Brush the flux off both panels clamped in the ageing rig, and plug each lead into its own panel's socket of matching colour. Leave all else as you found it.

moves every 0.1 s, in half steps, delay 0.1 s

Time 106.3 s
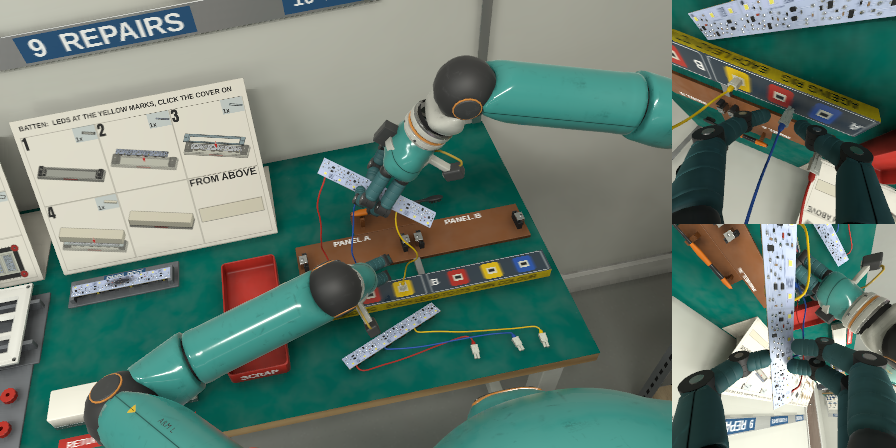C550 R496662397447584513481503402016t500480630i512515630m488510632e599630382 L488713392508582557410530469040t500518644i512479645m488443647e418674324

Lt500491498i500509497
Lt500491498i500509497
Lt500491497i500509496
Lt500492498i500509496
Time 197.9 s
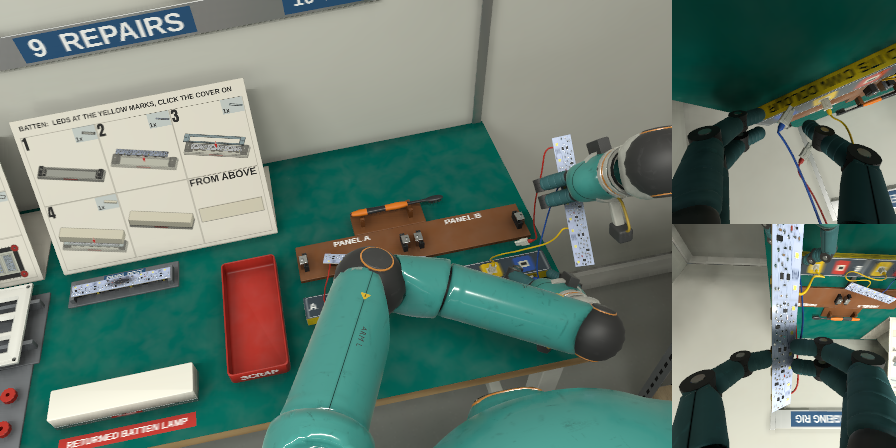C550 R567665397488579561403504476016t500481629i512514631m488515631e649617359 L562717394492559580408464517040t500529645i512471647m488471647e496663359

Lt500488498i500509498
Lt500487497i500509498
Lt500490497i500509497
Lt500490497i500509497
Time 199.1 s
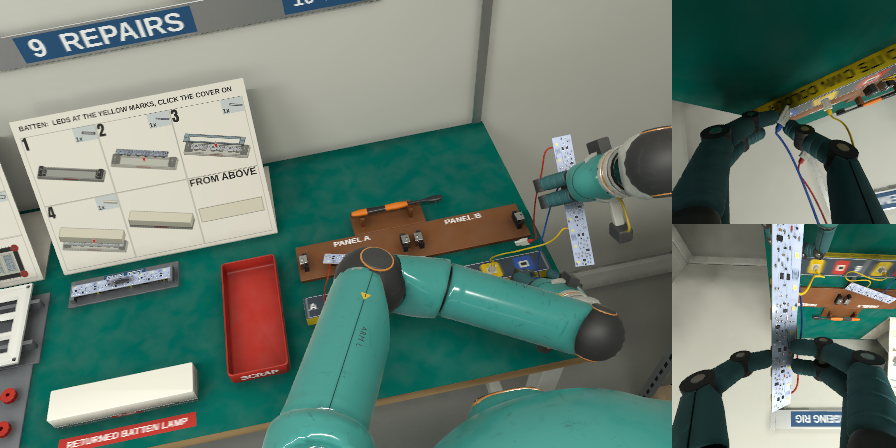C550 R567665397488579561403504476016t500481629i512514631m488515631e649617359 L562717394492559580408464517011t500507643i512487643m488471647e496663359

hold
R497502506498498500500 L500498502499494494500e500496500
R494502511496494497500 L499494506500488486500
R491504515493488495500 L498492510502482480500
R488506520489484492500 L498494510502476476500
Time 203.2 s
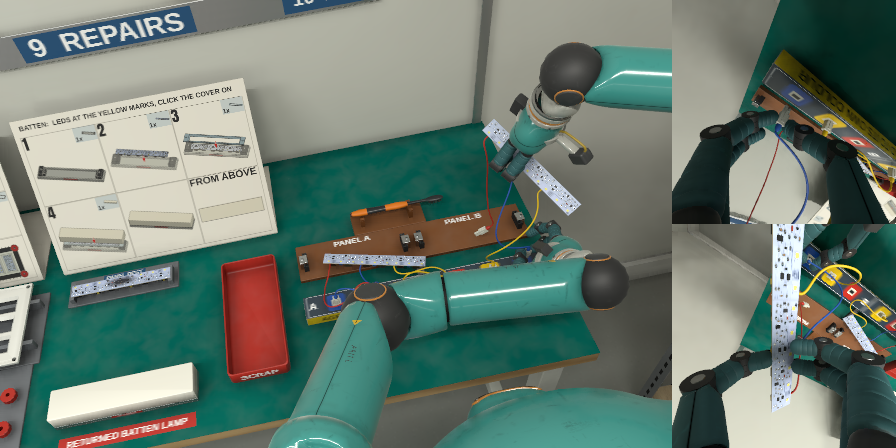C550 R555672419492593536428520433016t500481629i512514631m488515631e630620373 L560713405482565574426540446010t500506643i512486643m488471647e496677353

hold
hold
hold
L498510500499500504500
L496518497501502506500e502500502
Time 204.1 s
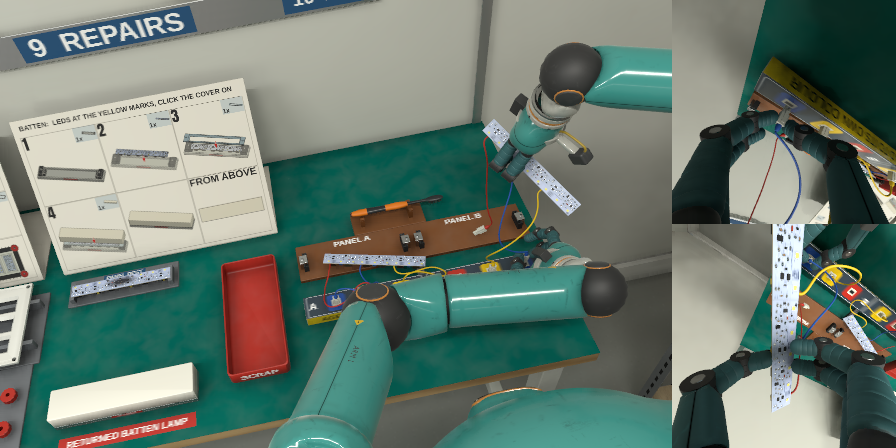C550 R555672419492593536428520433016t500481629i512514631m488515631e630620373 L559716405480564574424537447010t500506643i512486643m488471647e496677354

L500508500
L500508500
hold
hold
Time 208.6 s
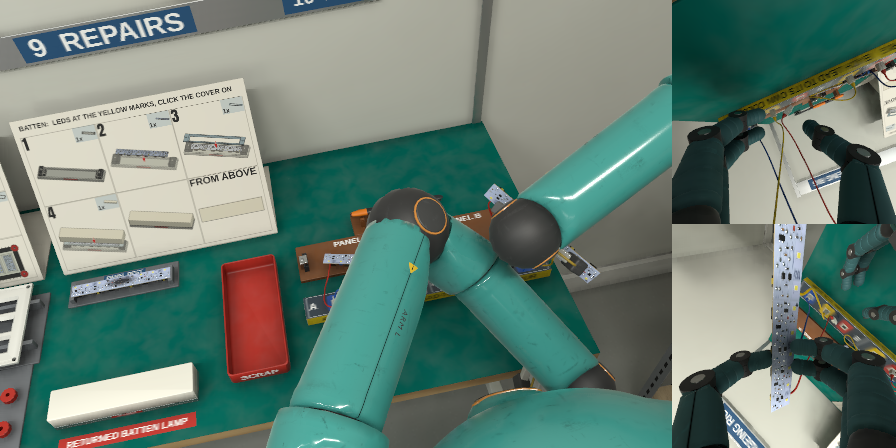C550 R551670385524572565439563452016t500481629i512514631m488514631e603602373 L546711378477549584409458500041t500529645i512472646m488471647e508636358

hold
hold
hold
hold
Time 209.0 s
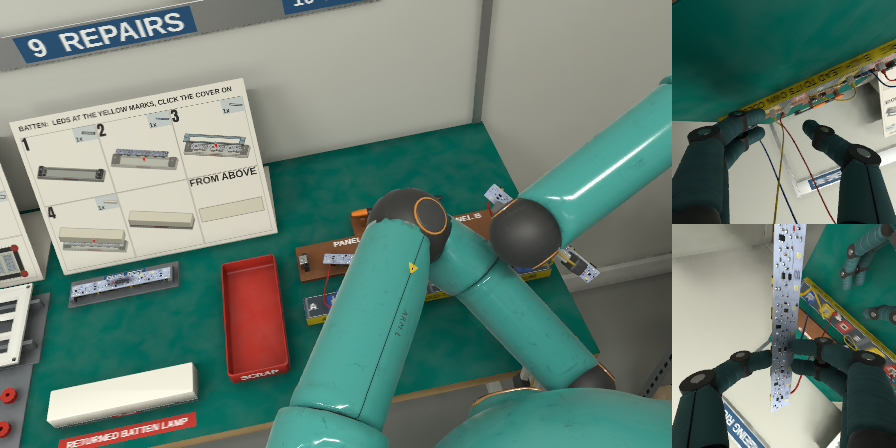C550 R551670385524572565439563452016t500481629i512514631m488514631e603602373 L546711378477549584409458500041t500529645i512472646m488471647e508636358

hold
hold
hold
hold
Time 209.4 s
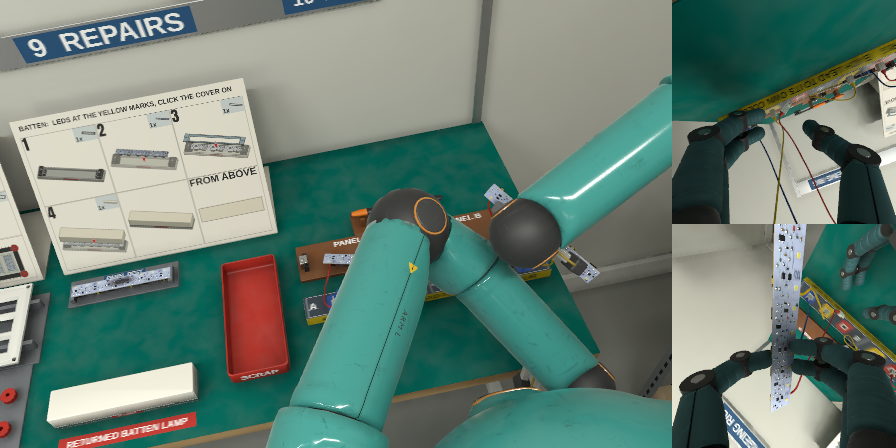C550 R551670385524572565439563452016t500481629i512514631m488514631e603602373 L546711378477549584409458500041t500529645i512472646m488471647e508636358

hold
hold
hold
hold
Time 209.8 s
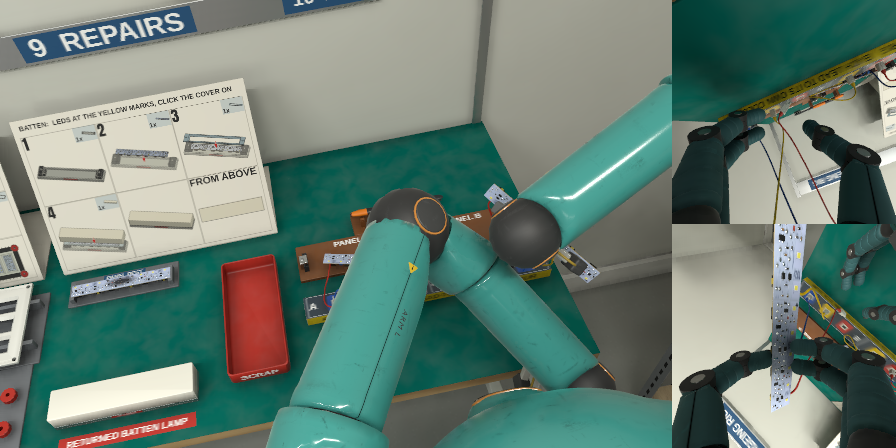C550 R551670385524572565439563452016t500481629i512514631m488514631e603602373 L546711378477549584409458500041t500529645i512472646m488471647e508636358

hold
hold
hold
hold
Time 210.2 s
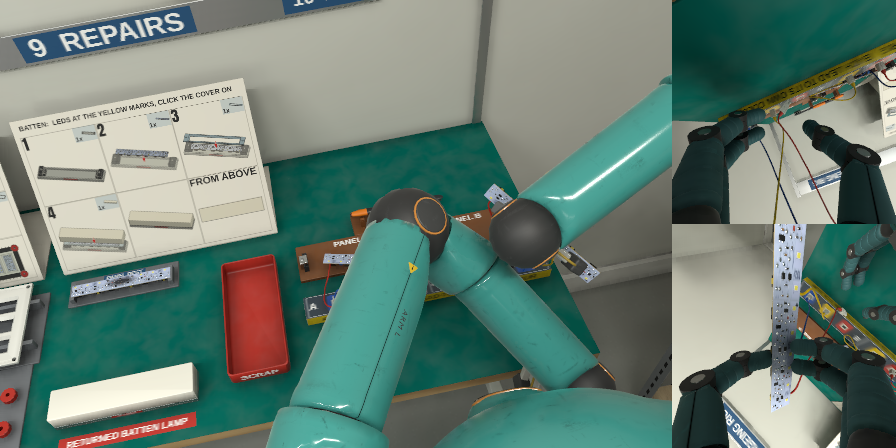C550 R551670385524572565439563452016t500481629i512514631m488514631e603602373 L546711378477549584409458500041t500529645i512472646m488471647e508636358

hold
hold
Le493510503
Le482524507
Le478532508
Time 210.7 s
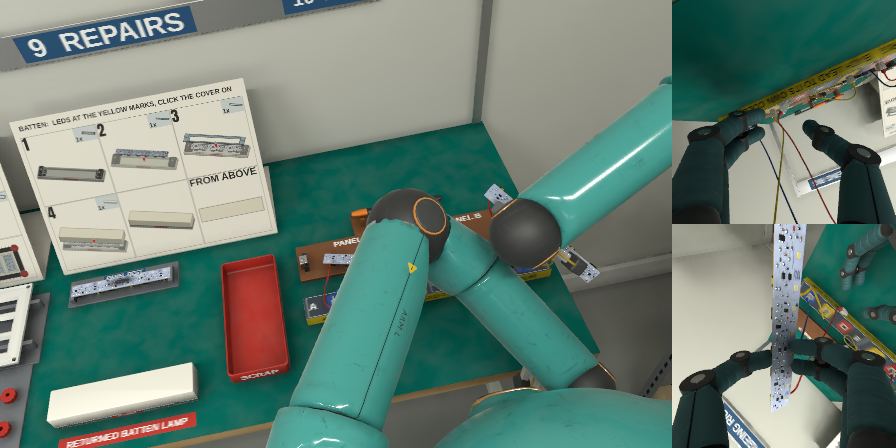C550 R551670385524572565439563452016t500481629i512514631m488514631e603602373 L546711378477549584409458500041t500529645i512472646m488471647e507637358

L501500508498500502500e474532508
L502504525491498503500e472522507
L499510538487498502500
L498514546487498502500
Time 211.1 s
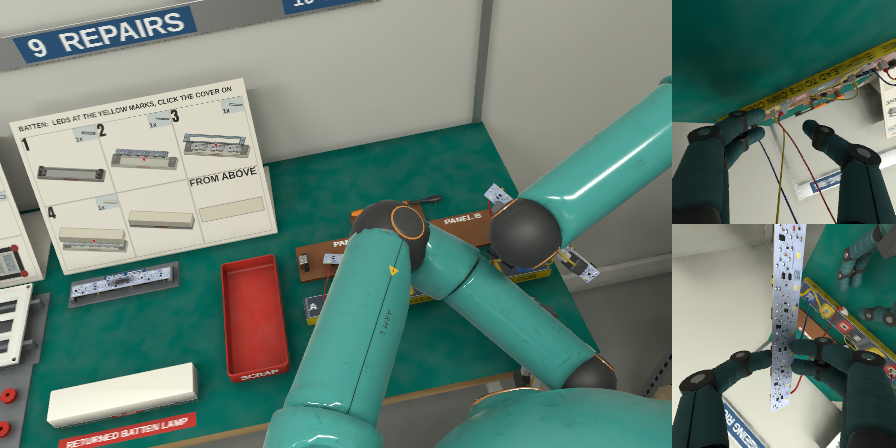C550 R551670385524572565439563452016t500481629i512514631m488514631e603602373 L546712381476552582410457501041t500529645i512472646m488471647e502643360

L496516546492498501500
L493516537e491492503
L491514525498500500500e496490501
L493510517
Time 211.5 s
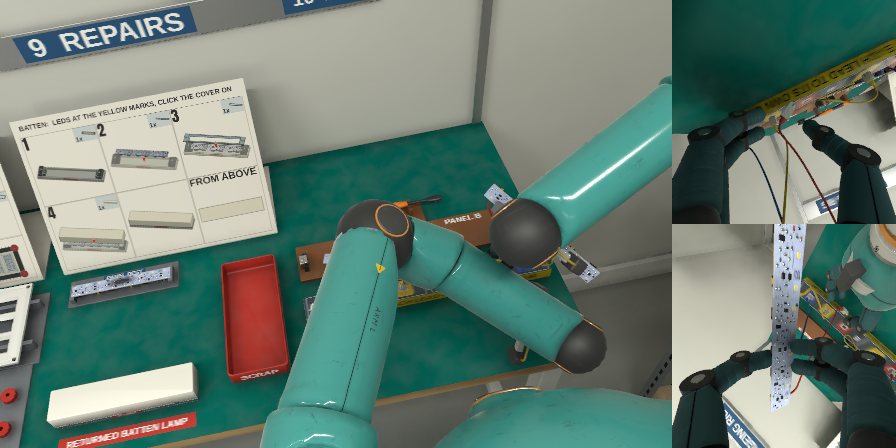C550 R551670385524572565439563452016t500481629i512514631m488514631e603602373 L545715390474557578410457502041t500529645i512472646m488471647e499643361

L494506511
L497504506
hold
hold
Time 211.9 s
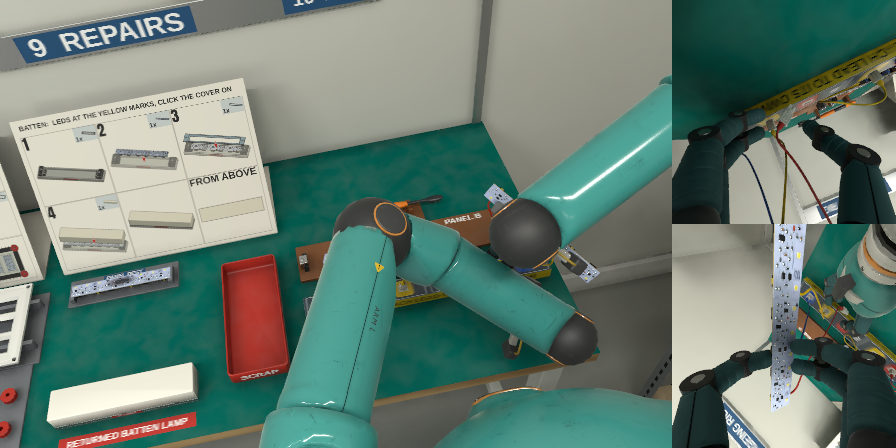C550 R551670385524572565439563452016t500481629i512514631m488514631e603602373 L544717393474557578410457502041t500529645i512472646m488471647e498642361

hold
Lt500495502i500504502
Lt500488498i500509498
Lt500487497i500509498
Lt500486496i500509498
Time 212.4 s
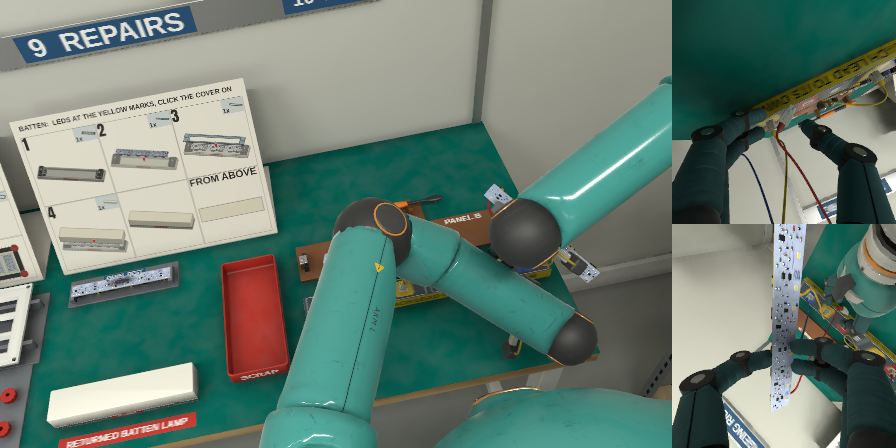C550 R551670385524572565439563452016t500481629i512514631m488514631e603602373 L544717393474557578410457502035t500525646i512475647m488471647e498642361

Lt500489497i500509497
Lt500490498i500509497
Lt500491497i500509497
Lt500491497i500509496
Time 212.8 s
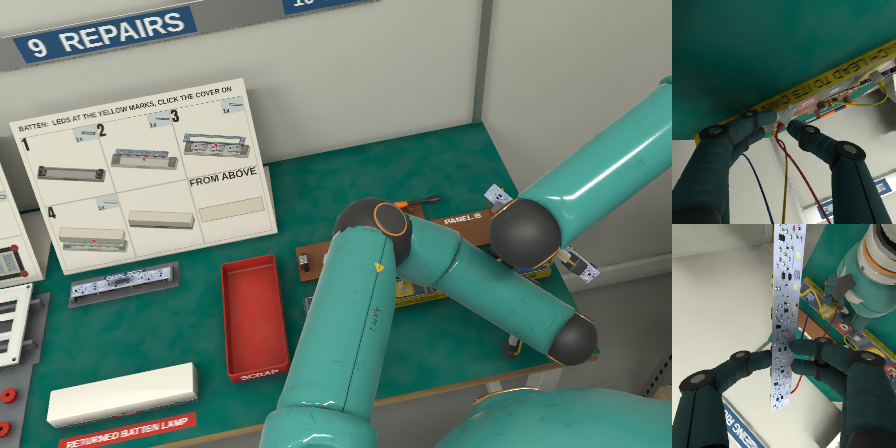C550 R551670385524572565439563452016t500481629i512514631m488514631e603602373 L544717393474557578410457502015t500510642i512486644m488471647e498642361

Lt500491497i500509496
hold
hold
R503502509496494499500 L494498499501496492500
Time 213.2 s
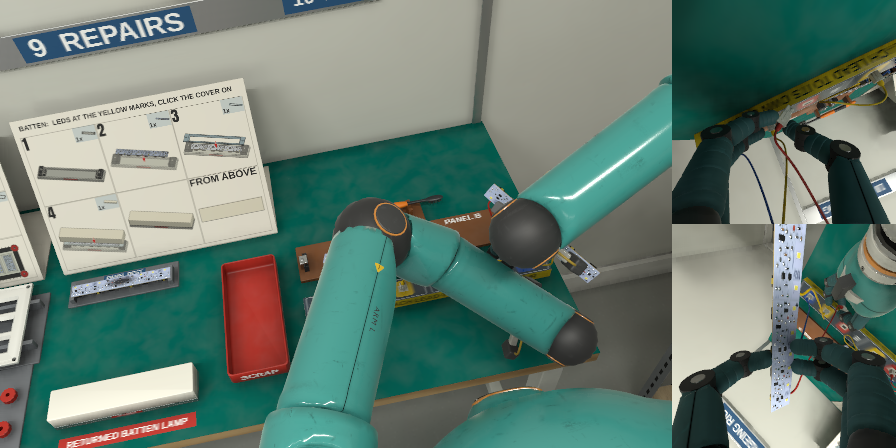C550 R551670385524572565439563452016t500481629i512514631m488514631e603602373 L544717393474557578410457502011t500507642i512487643m488471647e498642361

R505502519490486498500 L488496498501492484500
R507496530482478499500 L482494497502488478500
R507490538478474498500 L477492494503486472500
R507488540478472498500 L475492493504484468500
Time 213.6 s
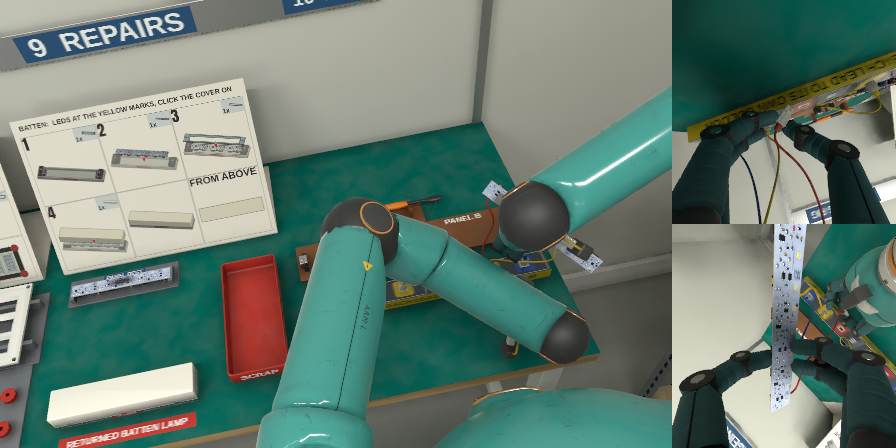C550 R552670389518577561445560442016t500481629i512514631m488514631e610603373 L541716392476559577406467497011t500506642i512486643m488471647e493643362

R507492540478470498500 L474492495504484468500
R507494540478470498500 L476492498504484468500
R505498540478472498500 L478494500504484468500
R505500540478472498500 L483494505503484470500e458504499
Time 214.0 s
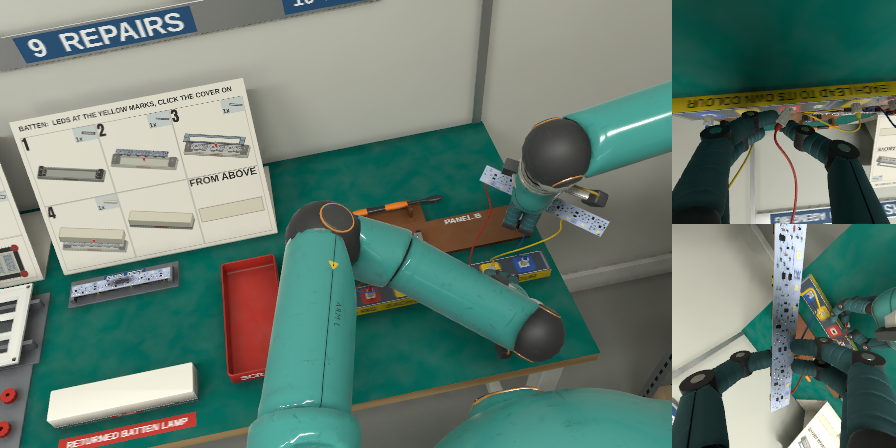C550 R553669398507586550461549422016t500481629i512514631m488514631e623606370 L536714391482562576402491484011t500506642i512486643m488471647e482644363

R503502541476470498500 L484496509503484470500e462506497
R500504547476470496500 L488496512504484468500e460510497
R497508550477472492500 L489500516502484468500
R495510552479472490500 L490498521503484470500
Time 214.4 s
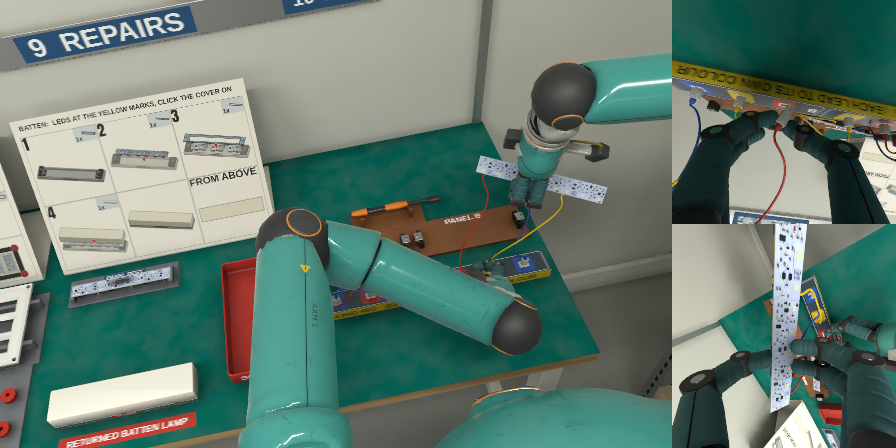C550 R554669407500594534481533408016t500481629i512514631m488514631e627610371 L533713393488564576405515472011t500506642i512486643m488471647e472646362

R493514552479472490500 L492496523503484470500
R493518552477474492500 L494498523504484468500
R491522551477474492500e445520525 L494498521504486468500
R490526547481476493500 L495498517502488476500
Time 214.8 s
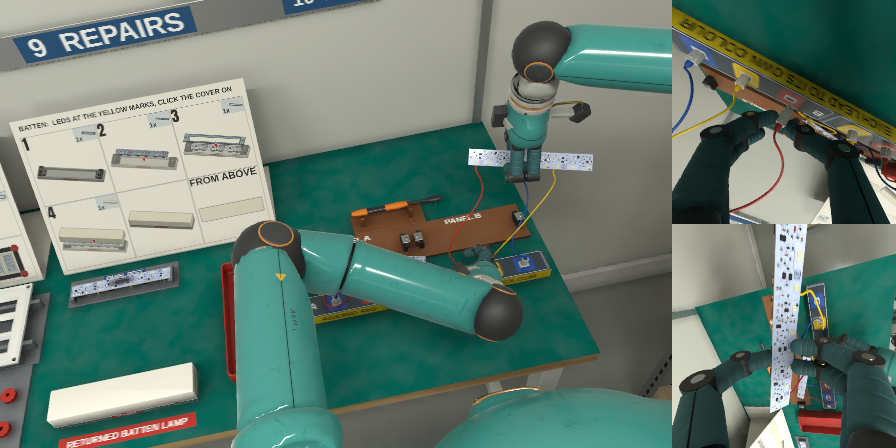C550 R553672418501599517502517401016t500481629i512514631m488514630e619615375 L531713398494565576416537461011t500506642i512486643m488471647e464650361

R493524537485480493500 L496498511501492484500
R496516522492488497500 L499500506501496492500
hold
hold
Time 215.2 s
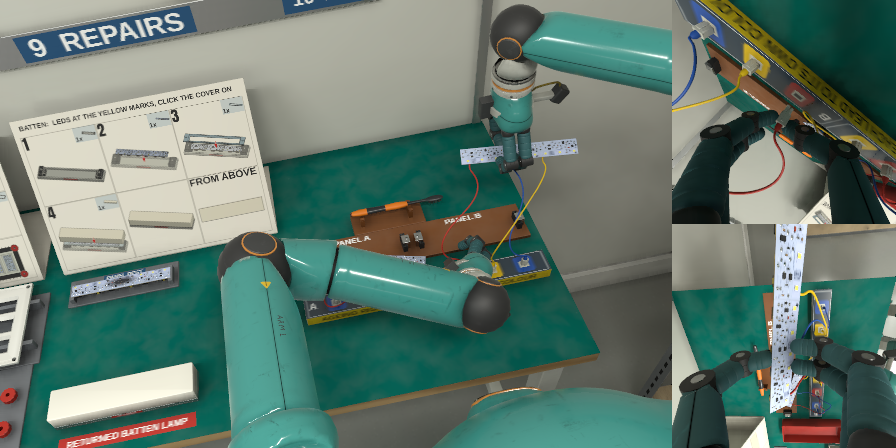C550 R551677426504600505517504402016t500481629i512514631m488514630e609619379 L530713401497564576424548456011t500506642i512486643m488471647e460653360

hold
L500506500502506502500
R502500500500500498500 L498512500502512502500
L498512500504514503500
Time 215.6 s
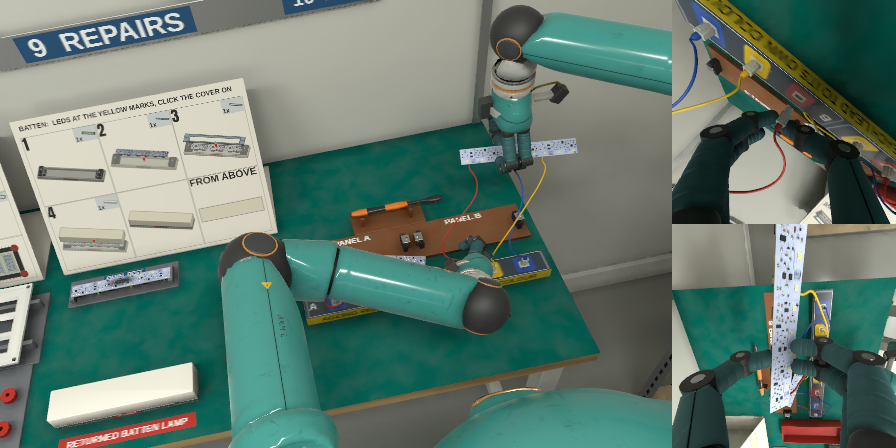C550 R551677426504600506518505402016t500481629i512514631m488514630e609619379 L530713400498564577423548458011t500506642i512486643m488471647e460653359

L498512500504512503500e491496496
L500512502502508502500
L500510502
L500512500
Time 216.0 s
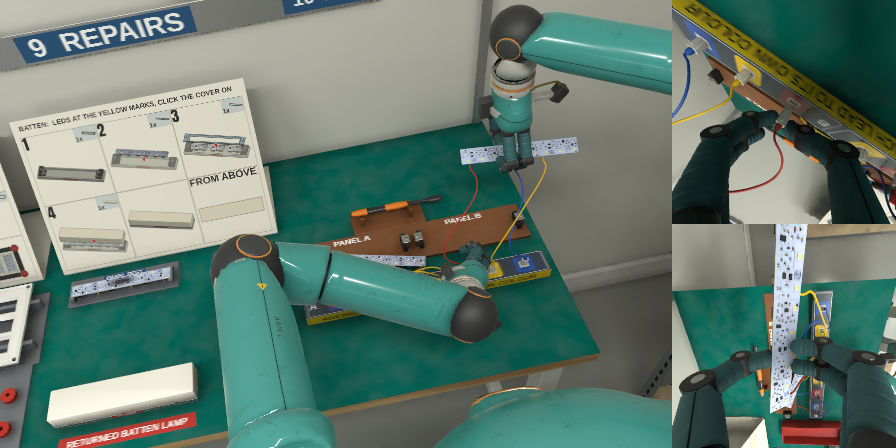C550 R551677426505600506518505402016t500481629i512514631m488514630e609619379 L530716401504562578419548466011t500506642i512486643m488471647e458653359

L500508500
L500508500
L500508500
hold
